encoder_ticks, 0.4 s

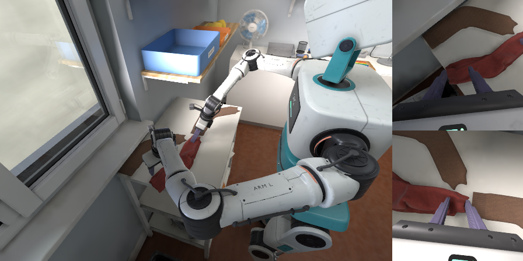R joints 85 33 -112 97 -121 59 77, 541 -149 806, 37 1 -93, 0 -100 -1, 46. L joints 83 35 -95 84 -103 62 23, 597 146 872, 30 -17 -94, -49 -87 0, 64. Torso joints 376. Base. Camera 254 578 1545, 27 -70 -66, -94 -34 -2
3018,2422,772,3153,674,2718,2928,46,2989,2445,971,3001,881,2750,2305,64,376,0,0,2048

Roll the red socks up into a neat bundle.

3007,2409,772,3141,666,2715,2935,46,2989,2445,971,3001,881,2750,2305,64,376,0,0,2048
